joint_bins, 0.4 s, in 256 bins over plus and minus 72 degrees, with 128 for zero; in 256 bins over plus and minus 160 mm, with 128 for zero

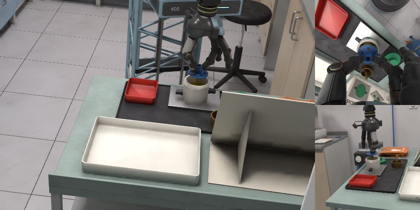R joints 47 32 47 110 -30 51 -89, 654 -121 145, 0 0 -100, -23 97 0, 18, tips 0 -21 175, 30 94 176, 0 20 177, -30 94 176. Torso joints 489. Camera 2030 -696 920, -80 26 -54, 26 96 8

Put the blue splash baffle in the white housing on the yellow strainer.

127 129 127 129 127 126 129 4 128 128 128 128 128 128 128 128 128 128 128 128 128
